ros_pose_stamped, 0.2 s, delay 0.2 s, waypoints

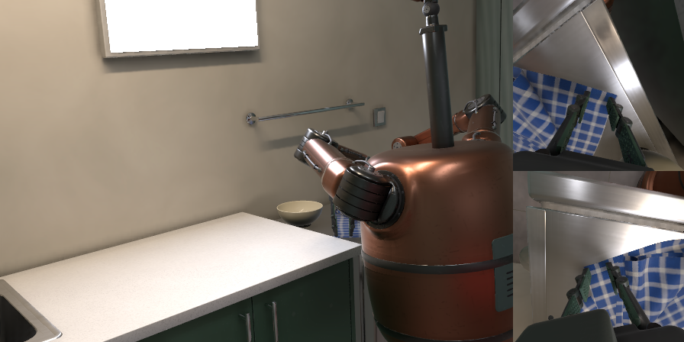R 561 -560 873, 0 0 -100, -41 91 0, 37. L 606 -259 874, 8 -8 -99, 72 70 0, 40. Camera -758 1188 1494, 77 -60 -19, -62 -78 -7
right_pose: {position: {x: 0.5614, y: -0.5598, z: 0.8733}, orientation: {x: -0.208, y: 0.978, z: 0.000, w: 0.002}}
right_gripper: {position: 0.0373}
left_pose: {position: {x: 0.6060, y: -0.2586, z: 0.8742}, orientation: {x: 0.389, y: 0.919, z: -0.022, w: 0.054}}
left_gripper: {position: 0.0401}

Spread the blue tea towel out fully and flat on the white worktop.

right_pose: {position: {x: 0.5604, y: -0.5564, z: 0.8686}, orientation: {x: -0.216, y: 0.976, z: 0.000, w: 0.001}}
right_gripper: {position: 0.0213}
left_pose: {position: {x: 0.6038, y: -0.2613, z: 0.8697}, orientation: {x: 0.389, y: 0.919, z: -0.022, w: 0.054}}
left_gripper: {position: 0.0235}
